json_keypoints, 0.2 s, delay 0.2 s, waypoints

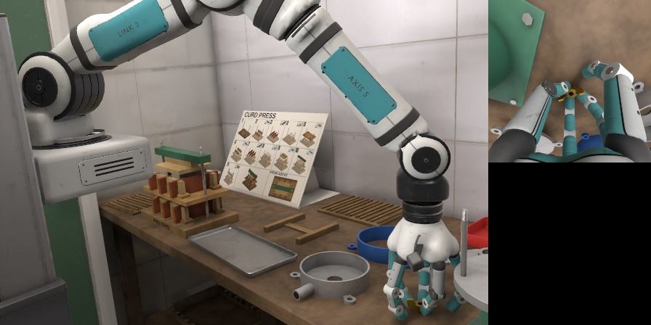R 399 -511 18, 0 0 -100, 55 83 0, 16, tips 0 -11 148, 43 -14 147, 11 16 148, -11 15 148, -43 -14 147. Base. Camera -241 -822 423, 65 73 -21, 73 -67 -9
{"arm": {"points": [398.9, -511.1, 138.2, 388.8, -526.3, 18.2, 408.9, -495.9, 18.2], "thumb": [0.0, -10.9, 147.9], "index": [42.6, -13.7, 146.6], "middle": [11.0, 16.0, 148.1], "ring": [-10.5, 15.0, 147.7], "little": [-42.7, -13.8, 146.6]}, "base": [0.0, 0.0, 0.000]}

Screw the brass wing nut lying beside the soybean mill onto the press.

{"arm": {"points": [401.2, -477.6, 185.9, 396.0, -487.2, 65.9, 406.4, -468.0, 65.9], "thumb": [0.0, -3.8, 144.3], "index": [43.1, -14.1, 147.0], "middle": [8.4, 11.5, 146.0], "ring": [-8.0, 11.5, 145.8], "little": [-43.2, -14.2, 147.0]}}
